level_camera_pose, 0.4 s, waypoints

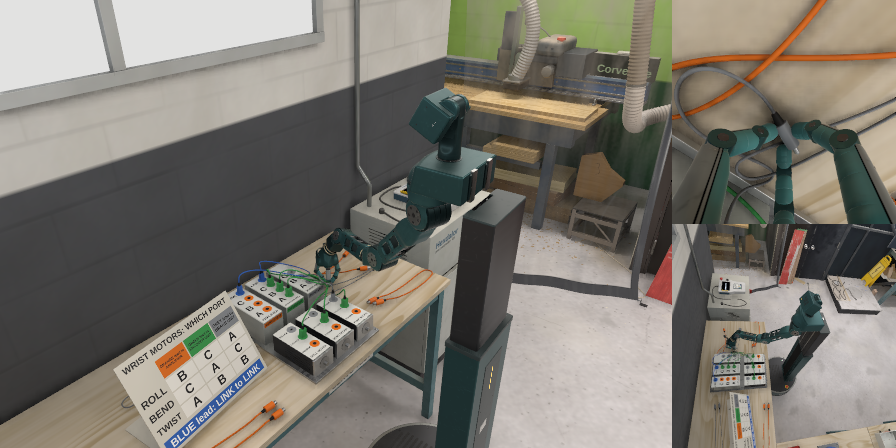R -62 1232 1754, 0 100 0, 91 0 -42, 20, tips 0 -17 151, 16 9 152, -16 9 151. Base. Camera 1252, -1 48 88, 100 2 0
R485808689500600500591500458020t500500500i500500500m500500500 B500500500

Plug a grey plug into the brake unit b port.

R485805688500600500592500460005t500501500i492497497m506499497
